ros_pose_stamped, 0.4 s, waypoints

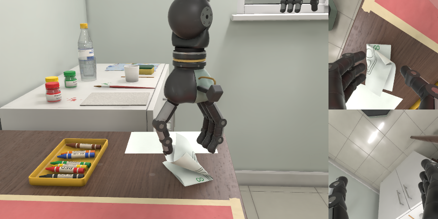R 557 51 1076, 0 0 -100, 0 100 0, 126, tips 0 -75 145, 23 74 147, 0 74 147, -23 74 147. L 441 658 834, -1 2 -100, 33 94 2, 62, tips 0 40 145, 23 -39 147, 0 -39 146, -23 -39 146. Camera 13 1084 1088, 73 -62 -29, -65 -76 -1
right_pose: {position: {x: 0.5573, y: 0.0512, z: 1.0760}, orientation: {x: 0.001, y: -1.000, z: 0.001, w: 0.001}}
right_gripper: {position: 0.1261}
right_thumb: {thumb_x: 0.0000, thumb_y: -0.0753, thumb_z: 0.1451}
right_index: {index_x: 0.0230, index_y: 0.0736, index_z: 0.1467}
right_middle: {middle_x: 0.0000, middle_y: 0.0736, middle_z: 0.1467}
right_ring: {ring_x: -0.0230, ring_y: 0.0736, ring_z: 0.1467}
left_pose: {position: {x: 0.4411, y: 0.6581, z: 0.8341}, orientation: {x: -0.170, y: -0.985, z: -0.010, w: 0.005}}
left_gripper: {position: 0.0621}
left_thumb: {thumb_x: 0.0000, thumb_y: 0.0405, thumb_z: 0.1452}
left_index: {index_x: 0.0230, index_y: -0.0391, index_z: 0.1466}
left_middle: {middle_x: 0.0000, middle_y: -0.0393, middle_z: 0.1465}
left_ring: {ring_x: -0.0230, ring_y: -0.0393, ring_z: 0.1464}

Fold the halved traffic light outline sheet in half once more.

right_pose: {position: {x: 0.5573, y: 0.0512, z: 1.0761}, orientation: {x: 0.000, y: -1.000, z: 0.001, w: 0.001}}
left_pose: {position: {x: 0.4422, y: 0.6601, z: 0.8074}, orientation: {x: -0.170, y: -0.985, z: -0.010, w: 0.003}}
left_gripper: {position: 0.0627}
left_thumb: {thumb_x: 0.0000, thumb_y: 0.0410, thumb_z: 0.1453}
left_index: {index_x: 0.0230, index_y: -0.0397, index_z: 0.1466}
left_middle: {middle_x: 0.0000, middle_y: -0.0399, middle_z: 0.1465}
left_ring: {ring_x: -0.0230, ring_y: -0.0396, ring_z: 0.1464}
